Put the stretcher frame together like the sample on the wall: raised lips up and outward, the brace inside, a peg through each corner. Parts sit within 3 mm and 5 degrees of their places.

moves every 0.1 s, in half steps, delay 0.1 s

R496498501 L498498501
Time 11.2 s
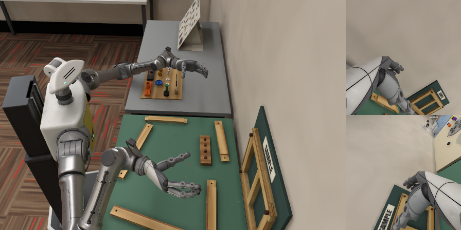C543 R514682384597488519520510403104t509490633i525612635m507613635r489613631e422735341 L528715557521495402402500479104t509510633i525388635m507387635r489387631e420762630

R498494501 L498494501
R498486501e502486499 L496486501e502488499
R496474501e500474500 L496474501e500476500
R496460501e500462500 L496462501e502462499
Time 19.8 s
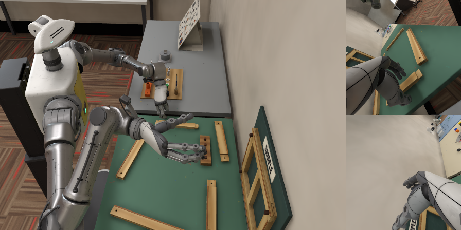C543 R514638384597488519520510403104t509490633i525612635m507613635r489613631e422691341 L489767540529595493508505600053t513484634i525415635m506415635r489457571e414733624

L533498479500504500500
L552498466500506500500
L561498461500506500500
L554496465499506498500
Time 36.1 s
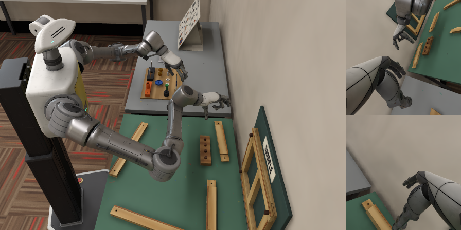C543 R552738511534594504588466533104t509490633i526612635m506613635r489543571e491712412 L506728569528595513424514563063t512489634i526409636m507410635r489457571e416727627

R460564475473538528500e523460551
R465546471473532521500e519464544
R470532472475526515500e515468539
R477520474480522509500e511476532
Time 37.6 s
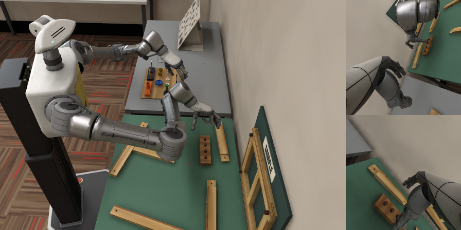C543 R540754501509595469600492505104t509490633i526612635m506613635r489543571e497699426 L506728569528595513424514563063t512489634i526409636m507410635r489457571e416728627

R504500499500502500500t500502501i500499500
R526512502t501506501i500496501m500496500
R556526509t501509501i500493500m500493500
R582538513t502510500i500490500m500490500
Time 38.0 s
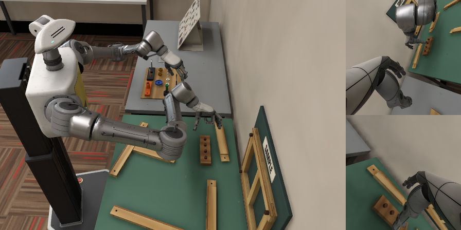C543 R544755501508595469600492504101t509493634i526609636m506611635r489543571e497700427 L506728569528595513424514563063t512489634i526409636m507410635r489457571e416728627

R593544513t501507500i500490500m500489500e499514549
R578546512i500490500m500489500e498512545
R553540508t500502499i500490500m500489500
R526524502t501506500i500496500m500495500
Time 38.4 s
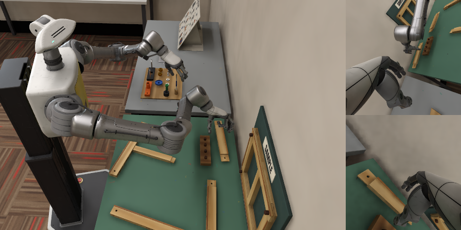C543 R562766504507595468600493503076t511502634i526594636m506595635r489543571e497703438 L506728570528595513424514563063t512489634i526409636m507410635r489457571e416728627

R508508499t501509500i500497500m500496500
Rt500509500i500496500m500496500r500500499
Rt500498500i500499500m500499500r500500501
R499502496t500499500i500499500m500499500
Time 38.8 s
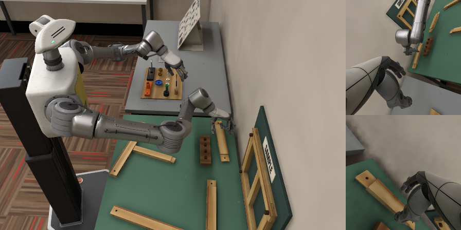C543 R563767505508595469600492504063t512511634i526590636m506590635r489543571e497704438 L506728569528595513424514563063t512489634i526409636m507410635r489457571e416728627

R499514492t500503500i500499500m500498500r500500501
R502528487t501519498i499492499m500492498r500500497
R500534487t500499500i500501500m500501500r500500499
R499532492t499500500i500501500m500502500
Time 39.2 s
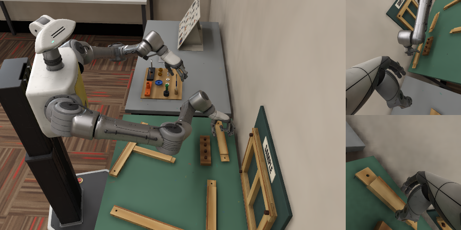C543 R563771503508595469600492504051t513519634i525586635m506586634r489543570e496706438 L506728569528595513424514563063t512489634i526409636m507410635r489457571e416728627

R499530496t499492500i500504500
R497526499i500502500m500502500r500500501
R497514499
R499504496
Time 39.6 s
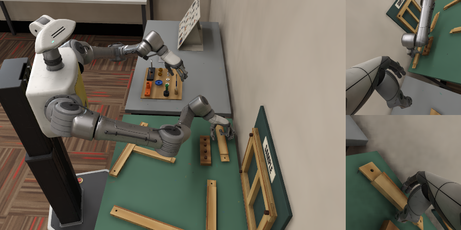C543 R563777503508595469600492504062t512512634i525590635m506590635r489543571e495710438 L506728570528595513424514563063t512489634i526409636m507410635r489457571e416728627

hold
hold
Rt500503500i500498500m500499500
Rt501506500i500495500m500495500
Rt501509500i500492500m500492500
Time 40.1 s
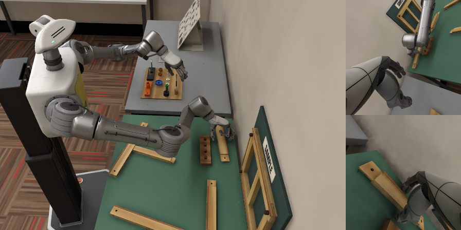C543 R563778503509595469600492504063t512512634i525590635m506591635r489543571e495710438 L506728569528595513424514563063t512489634i526409636m507410635r489457571e416728627

Rt502510500i500490500m500489500
Rt502510500i500489500m500489500
Rt500503500i500498500m500499500
Rt501515497i499493498m500494498r500500498
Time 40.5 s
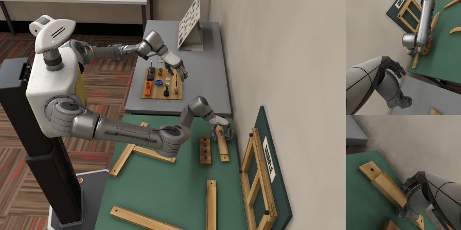C543 R563778503509595469600492504040t514523634i525579635m506579635r489543571e495710438 L506728569528595513424514563063t512489634i526409636m507410635r489457571e416728627

Rt502528492i499487497m500488496r500500497
R497494499t503536487i498481495m500482494r500500497
R497474499t503534487r500500497
R499450498t503534488i498481495m499482494r500500497
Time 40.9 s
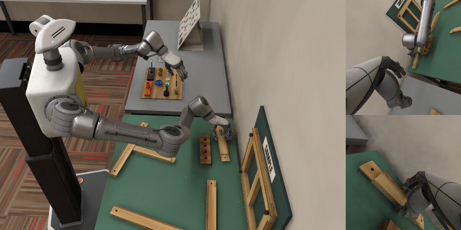C543 R563777503509595469600492504034t515527633i526577635m507578634r489543569e495710438 L506728569528595513424514563063t512489634i526409636m507410635r489457571e416728627

R499438498t503531490i498482496m499484495r500500497e511462496
R497444499t502528491i498484496m499485496r500501497e510466499
R497464497t502525493i499487497m500488497r500501497
Rt501520495i499489498m500490498r500501497
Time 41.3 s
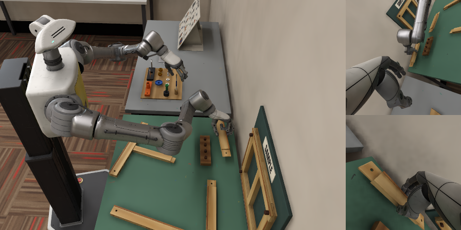C543 R563766503509595469600492504034t515526634i525577635m507577635r489544564e497703436 L506728569528595513424514563063t512489634i526409636m507410635r489457571e416728627

Rt501516496i499491498m500492498r500501497
Rt500513497i499493499m499494498
R494496500t500511498i499495499m499495498r500501498
R475496506500490500500t500511498r500501499
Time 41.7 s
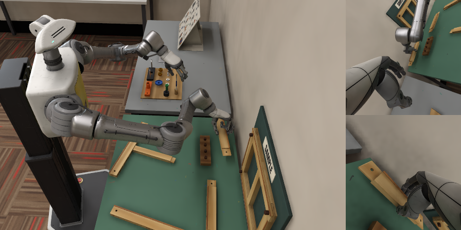C543 R563766503509595469600492504035t514525634i526577635m507577635r489545561e497703436 L506728569528595513424514563063t512489634i526409636m507410635r489457571e416728627

R452498514500478500500t501514497i499493499m500494498
R430500519500468500500t501516496r500501500
R419500523500464500500t501517496i500492498m500493498
R413500525500462500500t501518496i500491498m500492498e498498469
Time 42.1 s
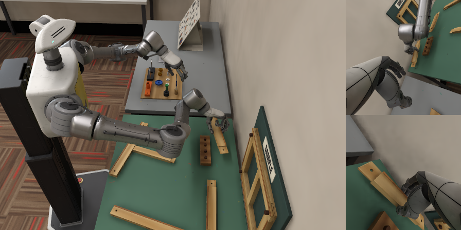C543 R553766506514595471598492520035t514525634i525577636m507577635r489547560e497704429 L506728569528595513424514563063t512489634i526409636m507410635r489457571e416728627

R413500525498460501500t501518496e499492471
R413500525498460501500t501518496i499491498m500491498
R411500525499460503500t501518496
R411500525501460502500t501517496
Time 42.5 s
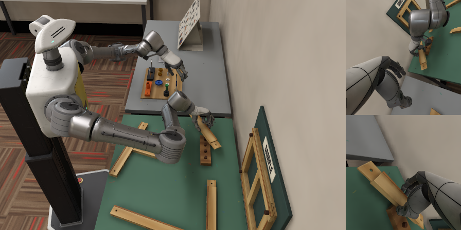C543 R538766511522594474590491544035t514526634i526576635m507577635r489547560e496703425 L506728569528595513424514563063t512489634i526409636m507410635r489457571e416727627

R414500526501460502500t501516496i499492498m499492497e497500486
R414502526501460502500t501515497m499493498e499498490
R413500525498460501500t501515497i499493499e500498494
R413500525498460501500t501515497e499502498
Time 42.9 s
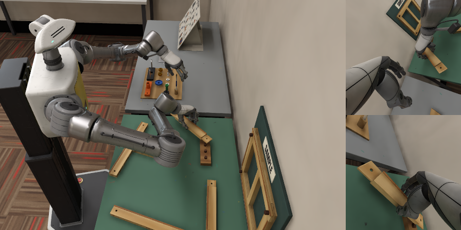C543 R520766517528594481574492567035t514525634i526576635m507577635r489547560e496704422 L506728569528595513424514563063t512489634i526409636m507410635r489457571e416727627

R414500526501458502500t501516496e499500498
R413502525501460502500t501515497e500502500
R417508523500460500500t501514497e499506504
R431524521500468500500t501514497e496518508
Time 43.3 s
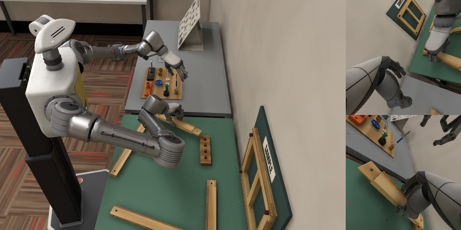C543 R501767523533594490548492587035t514525634i526576636m507577635r489547560e496705422 L506728569528595513424514563063t512489634i526409636m507410635r489457571e416728627

R450542514501476502500t501513497m500494498
R470552506501486502500t501513497
R487546500t501513497
R496528499t501513497
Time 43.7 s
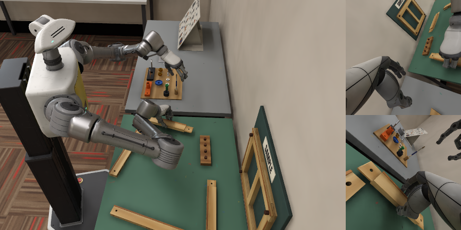C543 R492775526534594495535492593036t514525634i526576636m507577635r489547560e493712422 L506728570528595513424514563063t512489634i526409636m507410635r489457571e416728627

Rt501514497
Rt501515497
Rt501517496m500493498
R499500496t502517496
R499502490t502517496
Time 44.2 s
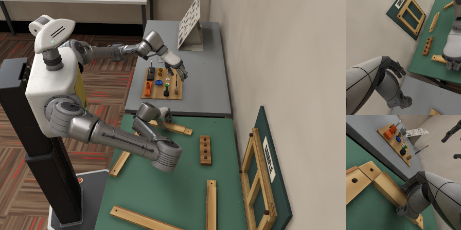C543 R492777526534594495535492593035t514525634i526576636m507577635r489547560e493713423 L506728569528595513424514563063t512489634i526409636m507410635r489457571e416728627

R497502484t501516497
R492502477t501516497i499492498m499492498
R491502473t501516496
R488502470t501515496e497496478
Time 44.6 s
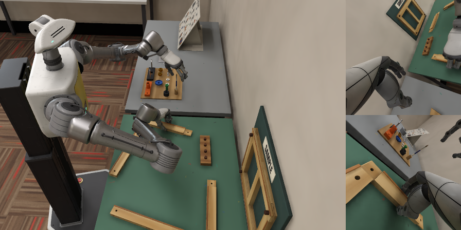C543 R491778524534594496535492593035t514526634i526577636m507577635r489547560e493713420 L506728570528595513424514563063t512489634i526409636m507410635r489457571e416728627

R487502468t501515497
R487502466t501516496i499491498
R486502471t502518496i499490498m500490497
R489502480t502518496
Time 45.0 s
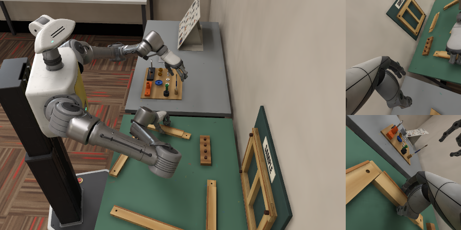C543 R489778518534594496535492593035t515526634i526577635m507577635r489547560e492712415 L506728569528595513424514563063t512489634i526409636m507410635r489457571e416728627

Rt502518496
Rt502518496
Rt502518496
Rt501513497i499493499m500493498
Rt500505499i500498499m500498499
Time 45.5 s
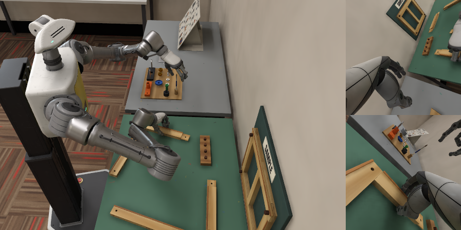C543 R488778516533594496535492593035t515526634i526577636m507577635r489547560e491713413 L506728569528595513424514563063t512489634i526409636m507410635r489457571e416728627

R501500496t500499500i500501500m500501500
hold
R499496498t500499500
R497480499t500499500i500501500m500501500
R497460499t500497500i500503500m500503500
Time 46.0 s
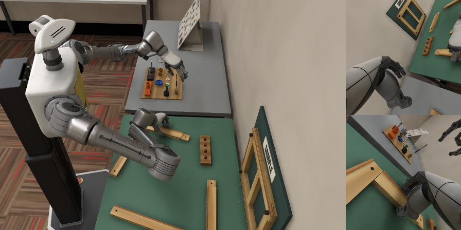C543 R488777516533594495535492593039t514524634i526578636m507579635r489547560e491713413 L506728569528595513424514563063t512489634i526409636m507410635r489457571e416728627

R497442499t499493500i500506500m500507500r500499503e515456501
R500434500t499491500i500508500m500508500r500497506
R499440498r500497507
R497456499r500498507
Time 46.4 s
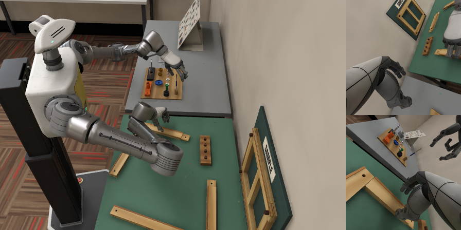C543 R488766516534594496535492593054t513516634i526585636m507586635r489544565e494705413 L506728569528595513424514563063t512489634i526409636m507410635r489457571e416728627

R497474499
Rr500500503
hold
Rr500500501
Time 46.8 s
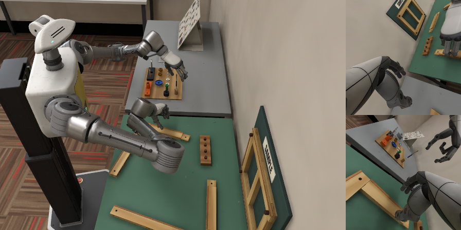C543 R488762516533594495535492593057t513514634i526587636m507588635r489543571e495701413 L506728569528595513424514563063t512489634i526409636m507410635r489457571e416728627

hold
B498507495
B493519488
B489532478
L492498507499498498500 B485543471
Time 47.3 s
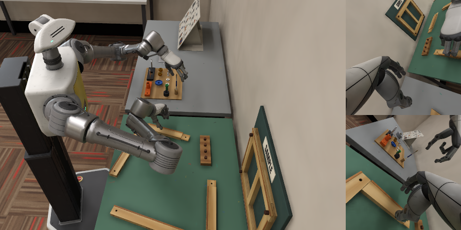C543 R487762517533594495537492593057t513514634i526587636m507588635r489543571e492701414 L506728569528595512425513565063t512489634i526409636m507410635r489457571e416728629

B482553465
L497500503 B480560461
B480561459
B481560460
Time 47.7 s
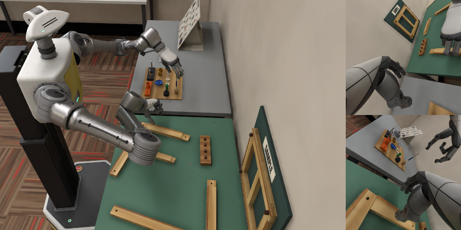C543 R475761527532594491548492588057t513514634i526587636m507588635r489543571e468701425 L501728578530595509433514573063t512489634i526409636m507410635r489457571e420728647

B482555463
B484548468
B487537476
B492524484
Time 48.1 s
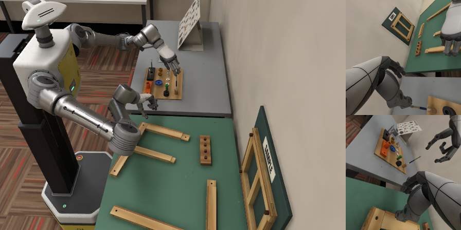C543 R469761536532594488555492583057t513514634i526587636m507588635r489543571e454701432 L499728584530595506439514578063t512489634i526409636m507410635r489457571e423728658

B496511493
hold
hold
hold
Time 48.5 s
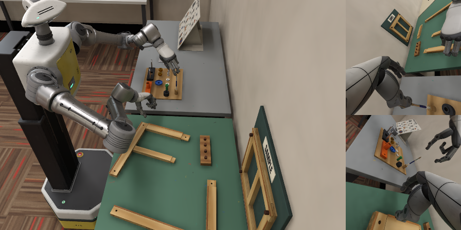C543 R468762537531594487557492582057t513514634i526587636m507588635r489543571e449701435 L498728584530595506441514580063t512489634i526409636m507410635r489457571e425728662

hold
hold
hold
hold
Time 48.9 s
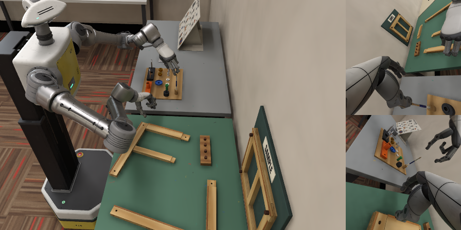C543 R468762537531594487557492582057t513514634i526587636m507588635r489543571e449701436 L498728585531595506441514579063t512489634i526409636m507410635r489457571e424728662

hold
R513498473500506500500t500497500i499503500m500503500 L496498474
R528500444500512500500 L493498448
R541500419500518500500i500503500 L492498420
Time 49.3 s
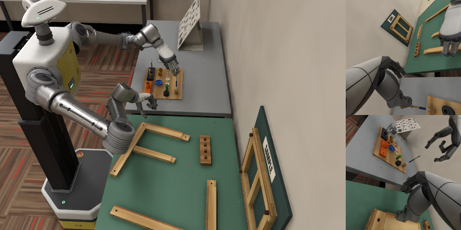C543 R471762532531594486560493580062t512512634i525589636m507590635r489543571e447700431 L498728580530595506441514579063t512489634i526409636m507410635r489457571e427729659

R548502408500522500500e462480436 L490498407
R552500403500524500500e460474438 L491498418
R552500403500522500500e458474441 L492498439
R550500404500522500500e458474446 L494498468500500500500
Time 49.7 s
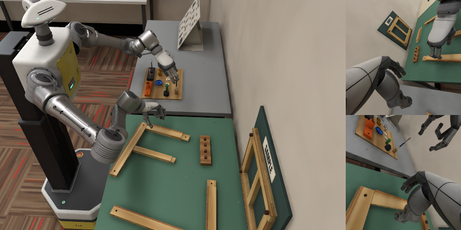C543 R481762513528594482571493570063t512511634i526591636m507591635r489543571e438696418 L497728564530595506441514579063t512489634i526409636m507410635r489457571e436730648

R553500405500522500500e460476452
R551500406500524500500e464478459
R553500405500524500500e465482463
R553500405500522500500e469482470
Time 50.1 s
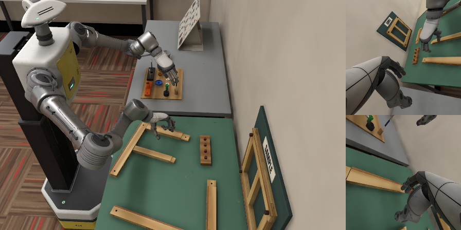C543 R493763493523595478582493557063t512511634i526591636m507591635r489543571e430691409 L496728562530595506441514579063t512489634i526409636m507410635r489457571e437731646

R553500405499522498500e471484473
R553500405499522498500e478486481
R553500405500524500500e479488482
R552500403500524500500e484486486
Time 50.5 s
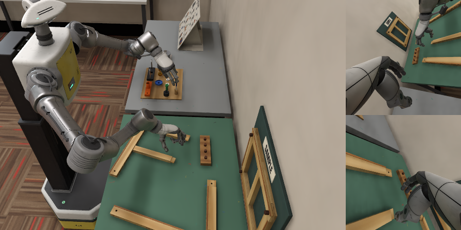C543 R503763475520595475589493545063t512511634i526591636m507591635r489543571e426688405 L496728562530595506441514580063t512489634i526409636m507410635r489457571e437731646

R551500406499522498500e490492492
R551500406499522498500e495496496
R553500405500522500500e499494498
R553500405500522500500e504496502
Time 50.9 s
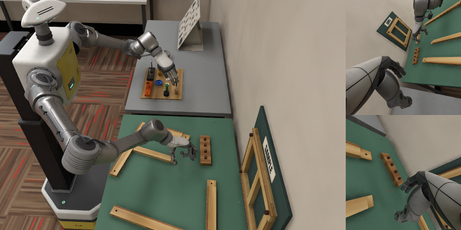C543 R514764455515595472595493530063t512511634i526591636m507591635r489543571e423686403 L497728562530595506441514580063t512489634i526409636m507410635r489457571e437730646

R553498405499524498500e505502504
R553496405499524498500e510502508
R551500406499522498500e517506513
R553498405499522498500e522506517
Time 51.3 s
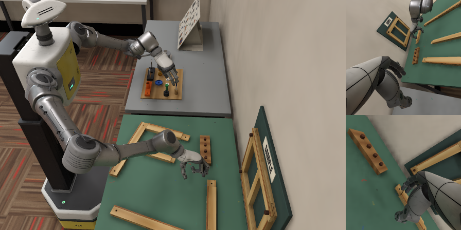C543 R527764432509595470599494512063t512511634i526591636m507591635r489543571e424685403 L497728562530595506441514580063t512489634i526409636m507410635r489457571e437730646

R553498407499522498500
R553498407499522498500
R549500412499522498500
R537508431499518498500
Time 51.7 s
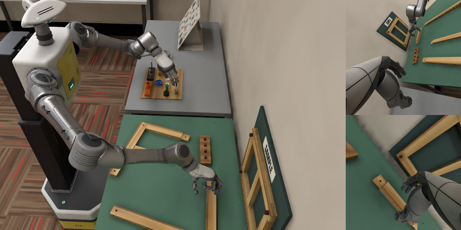C543 R536765415505595469600494498063t512511634i526591636m507591635r489543571e427686406 L497728562530595506441514580063t512489634i526409636m507410635r489457571e437731646

R526516455499512498500
R512512478
R502504496
hold
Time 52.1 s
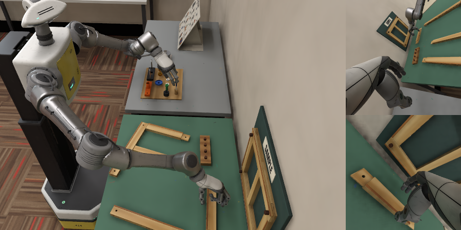C543 R541767406503595469599494490063t512511634i526591636m507591635r489543571e431689410 L497728562530595506441514580063t512489634i526409636m507410635r489457571e437731646

hold
hold
hold
R498498504
R499498506
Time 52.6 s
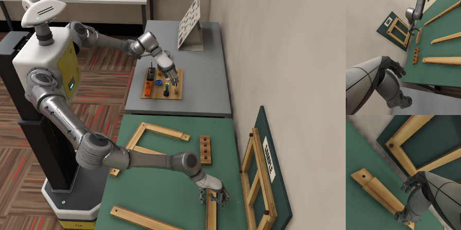C543 R541767406503595469599493490063t512511634i526591636m507591635r489543571e431690410 L497728562530595506441514580063t512489634i526409636m507410635r489457571e437731646

hold
hold
hold
R498520504
R498542504e513526517
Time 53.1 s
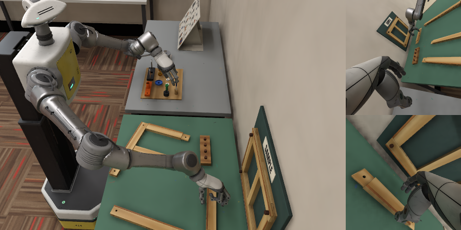C543 R542768406503595469599493490063t512511634i526591636m507591635r489543571e432690410 L497728562530595506441514580063t512489634i526409636m507410635r489457571e437731646

R497550502
R497538499
R496522500
hold
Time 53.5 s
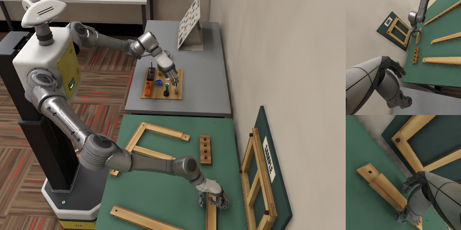C543 R542777407503595469599494490063t512511634i526591636m507591635r489543571e433695412 L497728562530595506441514580063t512489634i526409636m507410635r489457571e437731646

hold
hold
hold
hold
hold
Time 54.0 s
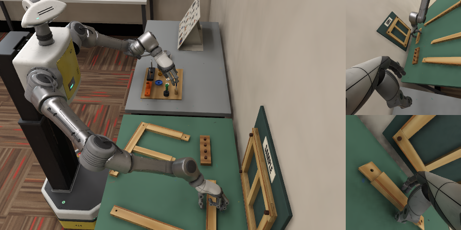C543 R541778407503595469599493490063t512511634i526591636m507591635r489543571e433696413 L496728562530595506441514580063t512489634i526409636m507410635r489457571e437731646

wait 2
Rt501504500i500497500m500496500
Rt501508500i500493500m500493500
Rt502511500i500490500m500490500
Rt502511500i500489500m500489500
Rt501508500i500495500m500495500
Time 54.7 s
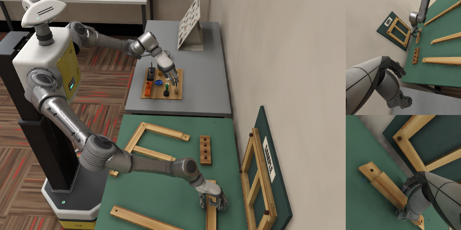C543 R541778406503595469599493490046t514520634i526582636m507582635r489543571e433696413 L497728562530595506441514580063t512489634i526409636m507410635r489457571e437731646

Rt500502500i500495500m500495500
Rt500503499i499496499m500496499
Rt501518496i499489498m499489497r500500498
Rt503532490i498484496m499484494r500500497
Rt503534489r500500497
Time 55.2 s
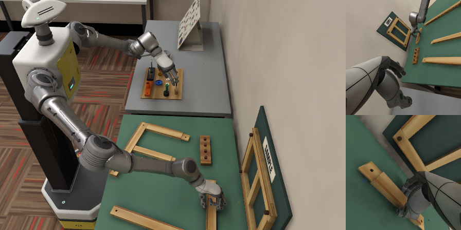C543 R541778406503595469599493490036t514524634i525576635m507576635r489543571e433696413 L497728562530595506441514580063t512489634i526409636m507410635r489457571e437731646

R498482501t503532490i498484496m499484495r500500497
R498460501t502528491i499486496m499485495r500500497
R498442501t502524493i499487497m500487496r500500497
R497438502t501520495i499490498m500490497r500501497
